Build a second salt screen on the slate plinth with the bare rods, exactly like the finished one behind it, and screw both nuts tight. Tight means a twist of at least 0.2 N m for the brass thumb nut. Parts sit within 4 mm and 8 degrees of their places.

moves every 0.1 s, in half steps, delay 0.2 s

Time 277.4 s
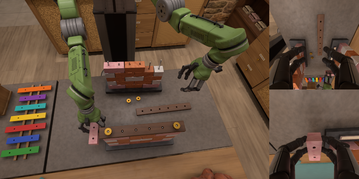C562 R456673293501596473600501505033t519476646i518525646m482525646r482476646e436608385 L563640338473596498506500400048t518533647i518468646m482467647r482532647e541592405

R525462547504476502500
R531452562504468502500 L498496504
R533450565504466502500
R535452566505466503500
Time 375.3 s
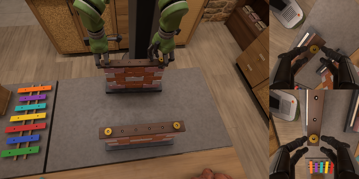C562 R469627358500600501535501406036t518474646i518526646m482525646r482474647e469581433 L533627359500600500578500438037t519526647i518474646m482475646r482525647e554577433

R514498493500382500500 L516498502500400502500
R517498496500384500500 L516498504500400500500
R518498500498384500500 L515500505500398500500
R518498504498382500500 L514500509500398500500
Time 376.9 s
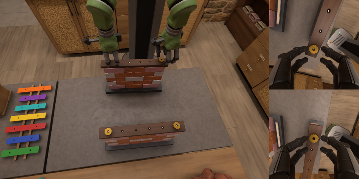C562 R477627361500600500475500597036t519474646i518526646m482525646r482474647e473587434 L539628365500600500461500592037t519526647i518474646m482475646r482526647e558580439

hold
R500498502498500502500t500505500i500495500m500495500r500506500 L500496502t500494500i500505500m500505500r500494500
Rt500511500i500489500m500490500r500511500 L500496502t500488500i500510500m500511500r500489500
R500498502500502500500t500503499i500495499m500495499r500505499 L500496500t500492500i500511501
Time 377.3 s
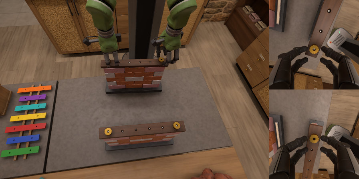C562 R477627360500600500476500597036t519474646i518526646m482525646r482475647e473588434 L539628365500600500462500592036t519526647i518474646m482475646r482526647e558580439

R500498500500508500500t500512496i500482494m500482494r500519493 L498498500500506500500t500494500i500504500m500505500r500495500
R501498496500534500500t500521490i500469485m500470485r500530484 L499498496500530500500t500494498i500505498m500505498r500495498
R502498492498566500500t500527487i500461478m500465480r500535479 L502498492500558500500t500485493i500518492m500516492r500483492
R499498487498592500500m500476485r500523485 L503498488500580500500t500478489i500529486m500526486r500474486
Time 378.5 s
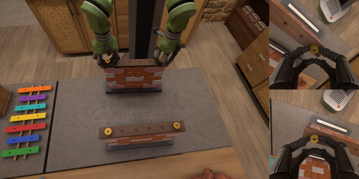C562 R473627355499600501598501520018t519484645i518518646m482505641r482495641e471578431 L538627359500600500585500553019t519517647i518482646m482495642r482505642e556585432

R484498507500616500500 L482496498500600500500
R486500509500616500500t499522489i500466482m500480488 L483498502500600500500t500483493r500490495
R489500512498614500500i500467483m500480489r500519489e497492503 L483496504500600500500i500521491e494498501
R493498515498616500500e497502503 L484496509500600500500e495494503
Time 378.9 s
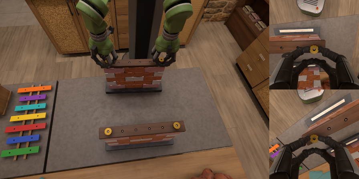C562 R470627356500600501579501439018t519483646i518517646m482505642r482495641e470575433 L535628358500600500598500482019t519517647i518482646m482494642r482505642e554587430

R494498517498616500500 L485496511500600500500
R498498520498616500500 L489496514500600500500
R499500520498616498500 L491498514500600502500
R504500519498616498500 L492498517500600502500
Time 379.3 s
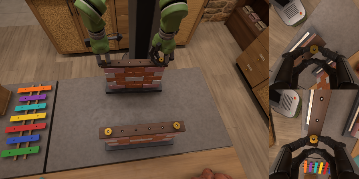C562 R469627359500600500506500400018t518482646i518517646m482506642r482495641e469574437 L532627360500600500560500420019t519517647i518482646m482494642r482505642e553588431

R508500518500616500500e503490513 L496496518500600500500t499484493m500509496
R511500517500616500500e505498507 L498498518500600500500
R513498513500614500500e505504505 L502498519500600500500i500521491r500491496
R514498509500614500500e506502501 L504496517500600500500
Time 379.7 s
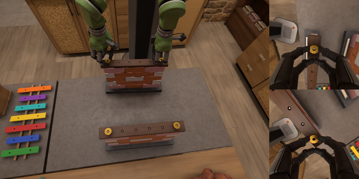C562 R470627363500600499428499431018t518483646i518517646m482506642r482495641e470572440 L531628363500600500490500400019t519517647i518481646m482494642r482505642e553592433

R515498507500616498500e506502499 L507496516500600500500
R516500504498616500500e507494495 L511496515498600500500
R516498500498608500500e508486494 L513496513498594500500t500485494m500508496r500491496
R510498500500568500500 L508496510500560498500
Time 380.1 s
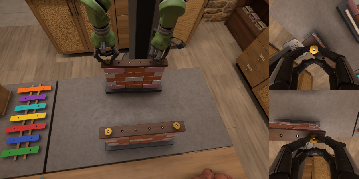C562 R473627364500600499400500509018t518483646i518517646m482506642r482495641e471572441 L532628366499600500425500433019t518517647i518481646m482494642r482506642e554593435

R504498501500526500500 L503496505500522498500
Li500520492r500492496
Lt500485494
Rt501518492i499474488m500484491r500515492 Lt500489495i500515494m500506497r500494497
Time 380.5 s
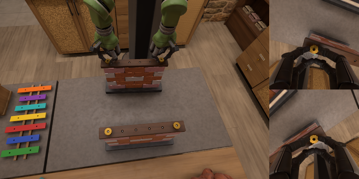C562 R475627363499600499412500548018t518483646i518517646m482506642r482495641e472571441 L533627367500600500407500464019t518517647i518482646m482494642r482506642e555593436

Rt500506498i500491497m500494498r500505498 Lt500496498i500505498m500502499r500498499
R499498504500492500500t500499500i500501500m500501500r500499500 L499498504500494500500t500501500i500499500m500499500r500501500
R495500505500464500500t500499500m500501500 L496498501500470500500t500501500i500499500m500499500r500501500
R490500506500434500500t500498500i500501500m500502500r500499500 L492498498500444500500t500501500i500498500m500498500r500502500
R485500505500408500500t500498500i500501500m500502500r500498500 L489498495500422500500t500502500i500498500m500498500r500502500
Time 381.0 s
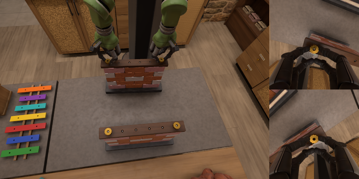C562 R475627363499600499410500543022t518481646i518519646m482507643r482494642e472571441 L533627367500600500408500460023t519519647i518480646m482493643r482507643e555593436

R484498500500392500500t500494500i500504500m500508501r500492501 L490500492500408500500t500505500i500495500m500492501r500508501
R482498498500386500500t500492501i500506500m500513503r500486503e492522490 L492500490498402500500t500508499i500492500m500486502r500514502
R482498496500384500500t500494500i500505500m500514503r500486503e493524486 L494498488498402500500t500505499i500494500m500486503r500514503
R485498493500384500500t500499500m500510502r500489503e493520484 L496498489500402500500t500502500i500498501m500490503r500510503
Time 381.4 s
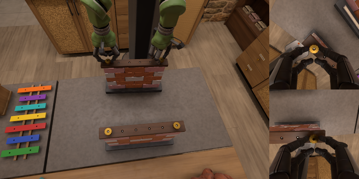C562 R472627363500600499403500475030t518476646i518522646m482512643r482489643e470575440 L531627365500600500447500415031t519523647i518477646m482488643r482512643e554589435

R490498490500384500500m500506501r500493502 L497496487500402500500i500501500m500494502r500506502
R492498488500384502500 L501498488500402500500t500499500i500502500
R494498488500384502500m500502501 L505498489500402502500
R499498487500384500500 L508498490500402502500r500501500
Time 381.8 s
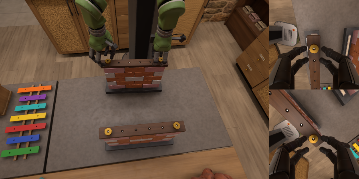C562 R469628361501600500456500410037t518474646i518526647m482524646r482476646e469579437 L530627361500600500518500402038t519527647i518473647m482475646r482524647e553584433

R501498486500384500500 L510498492500402500500e503464495
R505498487500384500500e503510478 L512498492500402500500e503460497
R509498488500384502500e504514480 L513498495498402500500e505472497
R512500490500384502500e505508489 L515500499500402500500e505488497
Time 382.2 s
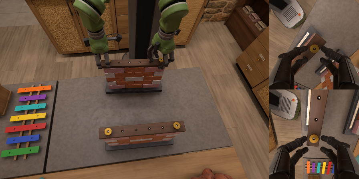C562 R468627358501600500540500408036t518474646i518526647m482526647r482475647e469580433 L532627359500600500579500439036t519526646i518474647m482475646r482526647e554577432

R516496491500384500500e504496493 L515496499500402500500e505492497
R519498498500384500500 L516498504500402500500
R518500502500386500500e505502495 L515500505500402500500e506498501
R518498504500386500500e502498498 L515500507500402500500e505500503
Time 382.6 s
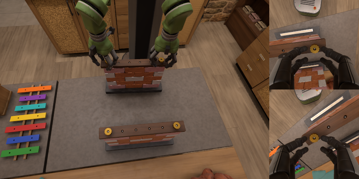C562 R471627355500600500596500471036t518474646i518526647m482526647r482475647e471581431 L536627358500600500600500508036t519526646i518474647m482475646r482526647e555575433

R517498508500384502500e505498497 L512500511500402500500e505502503
R513498513500384502500e506498501 L510498512500402500500e505510505
R513498517500384500500e503500503 L509498516500402500500e505514507
R510498519500384500500e502500500 L506498518500402500500e504514509
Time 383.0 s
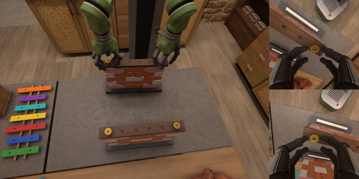C562 R475627355499600500584501554036t518474646i518526647m482526647r482475647e472581432 L538628360500600500569500572036t519526646i518474647m482475646r482526647e557576435

R508498520500384500500e501502504 L504500517500402500500e502512509
R501498521500384500500e502502502 L502498519500402500500e502512509
R498498518500392500500 L498498518500408500500e502508509
R499500514500432500500 L497500512500442500500e499502504
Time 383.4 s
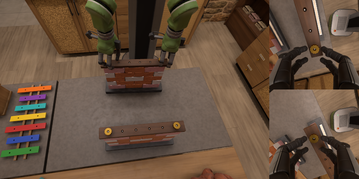C562 R477627358499600500525500597036t518474646i518526647m482526647r482475647e473582434 L540628362500600500512500599036t519526646i518474647m482475646r482526647e557578437

L499500506e500500498
hold
R500500502500500500500 L502498502
hold
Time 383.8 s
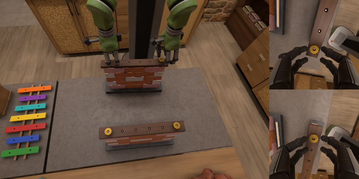C562 R477627361499600500473500596036t518474646i518526647m482526647r482475647e473584436 L539628365500600500469500595036t519526646i518474647m482475646r482526647e557579439

hold
R500498502t501502500i500497500m500497500r500503500 Lt500498500i500503500m500502500r500497500
R502500502500502500500t501507500i500492500m500491500r500508500 Lt500492500i500509500m500508500r500491500
Rt500511500i500489500m500489500r500510500 L500500502500502500500t500496500i500503500m500502500r500498500
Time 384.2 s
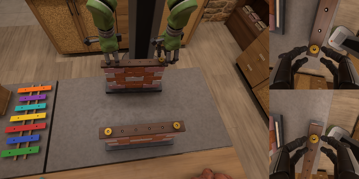C562 R477627360499600500473500596036t518474646i518526647m482525647r482475647e473584436 L540628365500600500469500595035t519525646i518474647m482475646r482525647e558579439

R500500502500506500500t500503499i500494498m500494498r500506498 L500500500500506500500t500492497i500512496m500512496r500488496
R501498496498534500500t500512496i500482493m500482493r500518493 L500498498500528500500t500498500i500502500m500502500r500498500e499508487
R502498492498568500500t500521490i500468484m500470484r500530484 L501498494500556500500t500502501i500499501m500503501r500497501
R499496487500594500500t500527487i500462478m500467480r500533480 L500496490500578500500m500501502r500499502
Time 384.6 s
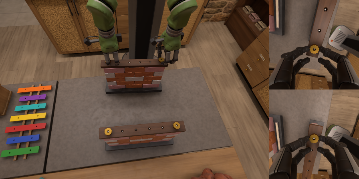C562 R477628360499600500484500599021t518481646i518519646m482513644r482487644e473584436 L540628364500600500478500597023t519519646i518481646m482484645r482516645e557580438

R495496485500608500500m500475484r500525484 L497498487500592500500t500498500i500504499m500501500r500498500
R493496486498614500500t500528486i500462478m500474484r500525485 L494500488500596500500t500485495i500521492m500517493r500482492
R489496487498616500500t500527486m500475484 L492498488500598500500t500475488i500534482m500531483r500469482
R486496491500616500500t500526487i500462479m500476485 L492498492500598500500t500471485i500538477m500534479r500466478
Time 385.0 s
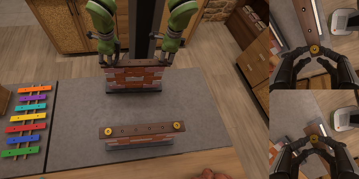C562 R477628357499600500557500582018t518483646i518517645m482505641r482495641e473579433 L539628361500600500541500591021t519519647i518483646m482487645r482512645e557582434

R483496494500616500500i500463480r500524486 L489498493500598500500t500473486i500536479m500524485r500476485
R484496496498616500500t500525488i500464480m500477486r500523486 L487496495498598500500t499474487i500536480
R484496500498616500500t500524488i500464481m500478487r500522487 L486496497498598500500t499474488i500535481m500523486r500477487
R482496506500618500500t500524489i500465482 L484496500500598500500t499475488m500523487r500478487
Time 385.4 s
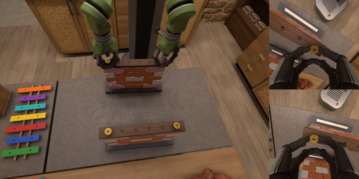C562 R473628355500600500599500510018t518483646i518517646m482505642r482495642e471574432 L537628359500600500591500541018t519518646i518483646m482495642r482504641e555585432

R484496509500618500500t500523489i500466482m500479488r500521488e491486502 L483498502500596500500m500522487e494502490
R487498513500616500500r500520488e492502506 L485498505500596502500i500534482r500479487e495496497
R490498516500616500500t500523489i500468483m500480488r500520489e494500509 L486498507500598500500t500476489i500533483m500521488r500480488
R492498519500616498500t500522490m500481489e496504509 L486498509500598500500t500477489i500532483m500520488e495504495
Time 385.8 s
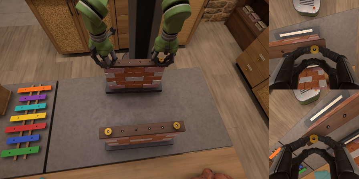C562 R470628356500600500572500431018t518483646i518517646m482505642r482495642e470571434 L534628358500600500596500470018t518518646i518483646m482494642r482504642e554586431

R496498520498616498500i500469484r500519490e497504512 L487498511500598500500t500477490i500532484m500520489r500481489e496500501
R500498518500616500500e499504512 L489498514500598500500i500531484e497498503
R504498519500616500500e502500511 L493496515500598500500t500478490m500519489
R508496518500618498500 L495498515500596500500
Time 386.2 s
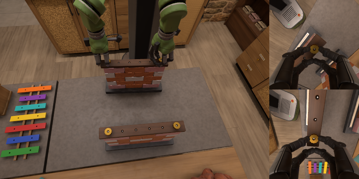C562 R468628360500600500494500400019t518482646i518517646m482505642r482495642e469572437 L531628360500600500551500414019t519518646i518483646m482494642r482504642e553587432

R511496517500618498500t501521490i499470485m500482490r500518490 L496498516500596500500i500530485m500518490r500482490
R513498515500616500500 L498498516500598500500
R516498512500616500500 L502498517500598500500t499479491i500530486r500483491
R517496508498616500500 L505498515500598500500t499480491i500530486m500517491
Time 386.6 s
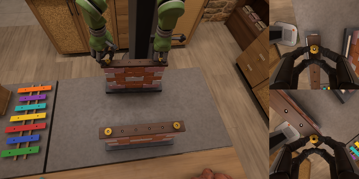C562 R470628363500600499420500440019t519483646i518517646m482505642r482495642e470569440 L531628363500600500482500402019t519517646i518483646m482494642r482505642e553591434

R518496504498616500500 L507498514502598500500i500529486r500484491
R518498500498618500500e508546492 L510498512502598500500t500481492m500516492r500484492e509476514
R517498498500610498500e507546489 L510498510500592500500i500528487r500485492
R511498498498568500500e504512493 L506496508498558500500
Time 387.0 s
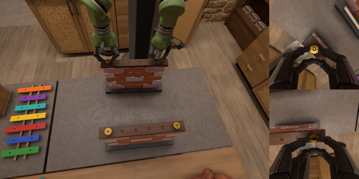C562 R474628364499600499402500522019t519483646i518517646m482505642r482495642e471570441 L532628366500600501421500439019t518517646i518482646m482494642r482505642e554591436

R502498498500524500500e501496494 L501498504t500482492i500527487m500515492
Li500527488r500486493
L499498504500500500500t500483493i500526488m500514493
Rt500516494i500476490m500486493r500514493 Lt500487495i500520492m500511495r500490495
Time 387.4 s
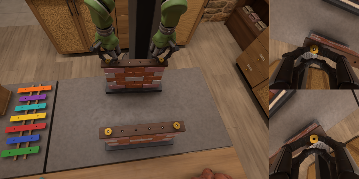C562 R475628363499600500414500550019t519483646i518517646m482505642r482495642e472572441 L533628367500600500408500461019t519518646i518483646m482494643r482505642e555591437

Rt500506498i500491497m500495498r500505498 Lt500495499i500507498m500504499r500496499
R498498502498492500500t500499500i500501500m500501500r500499500 L498498502500494500500t500501500i500499500m500499500r500501500
R495498503498464500500t500499500r500499500 L494498499500470500500i500499500
R488498506500434500500t500498500i500501500m500501500r500499500 L493498496500440500500t500502499i500499499m500499499r500501499
R485498505500408500500t500498500i500501500m500502500r500498500 L491498494500418500500i500499500m500498500r500502500
R483498502500390500500t500494500i500505500m500508501r500492501 L492498492500404500500t500505500i500495500m500492501r500508501
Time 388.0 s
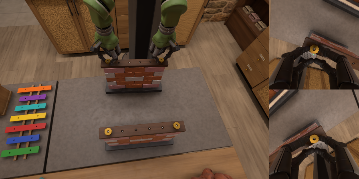C562 R475628363500600499406500535023t519481646i518520647m482507643r482493643e471573441 L532628366500600500415500447024t519519647i518480647m482492643r482507643e554589437

R484498500500384502500t500492500i500507499m500514502r500486502 L492498490500398500500t500507501i500493500m500486503r500515503
R484500496500384502500t500494500i500504500m500514503r500486503 L494498488500396500500t500505501m500486503r500515503
R485500493500384500500t500499500i500502500m500510502r500489502 L497498487498396500500t500502500i500498500m500490502r500511502
R488498489500384500500m500506501 L501498486498398500500m500494501r500506501
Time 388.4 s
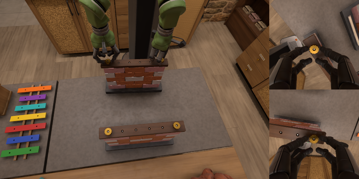C562 R471628363500600499410500457036t519474646i518525646m482517644r482483644e470576440 L531628364500600501470501404035t519526647i518474647m482482645r482517645e554584435

R492498488500384500500m500503501r500496501 L505500487500398500500
R495498487500384502500m500502501 L507498487500398500500r500502501
R499498485500384502500 L510498490500398500500
R503498486500386500500 L512498492500398500500
